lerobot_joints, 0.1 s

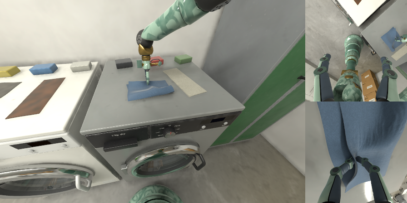R joints 50 62 -77 62 96 -70 -140, 331 -396 22, -17 19 -97, -67 70 25, 0, tips 0 -5 98, 0 4 99. L joints 110 11 -78 87 -73 106 -11, 357 -36 407, 0 0 -100, 0 -100 0, 83, tips 0 50 96, 0 -49 97. Torso joints 499. Head -55 43. Camera 79 -70 283, 41 -60 -68, -82 -57 0
{"right_j1.pos": 50.1, "right_j2.pos": 62.1, "right_j3.pos": -77.3, "right_j4.pos": 61.7, "right_j5.pos": 95.7, "right_j6.pos": -69.8, "right_j7.pos": -139.9, "right_grip.pos": 0, "right_thumb_x.pos": 0.0, "right_thumb_y.pos": -4.6, "right_thumb_z.pos": 97.9, "right_index_x.pos": 0.0, "right_index_y.pos": 3.9, "right_index_z.pos": 98.5, "left_j1.pos": 109.7, "left_j2.pos": 11.3, "left_j3.pos": -77.9, "left_j4.pos": 86.5, "left_j5.pos": -72.8, "left_j6.pos": 106.0, "left_j7.pos": -10.5, "left_grip.pos": 100, "left_thumb_x.pos": 0.0, "left_thumb_y.pos": 49.7, "left_thumb_z.pos": 96.4, "left_index_x.pos": 0.0, "left_index_y.pos": -49.3, "left_index_z.pos": 96.7, "t1.pos": 499.5, "pan.pos": -55.4, "tilt.pos": 42.9}

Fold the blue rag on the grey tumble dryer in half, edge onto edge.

{"right_j1.pos": 51.2, "right_j2.pos": 63.5, "right_j3.pos": -77.1, "right_j4.pos": 64.2, "right_j5.pos": 95.1, "right_j6.pos": -71.5, "right_j7.pos": -140.3, "right_grip.pos": 0, "right_thumb_x.pos": 0.0, "right_thumb_y.pos": 14.0, "right_thumb_z.pos": 87.1, "right_index_x.pos": 0.0, "right_index_y.pos": -21.9, "right_index_z.pos": 81.9, "left_j1.pos": 109.7, "left_j2.pos": 11.3, "left_j3.pos": -77.9, "left_j4.pos": 86.6, "left_j5.pos": -72.8, "left_j6.pos": 106.0, "left_j7.pos": -10.5, "left_grip.pos": 100, "left_thumb_x.pos": 0.0, "left_thumb_y.pos": 49.7, "left_thumb_z.pos": 96.4, "left_index_x.pos": 0.0, "left_index_y.pos": -49.3, "left_index_z.pos": 96.7, "t1.pos": 499.5, "pan.pos": -55.4, "tilt.pos": 42.9}
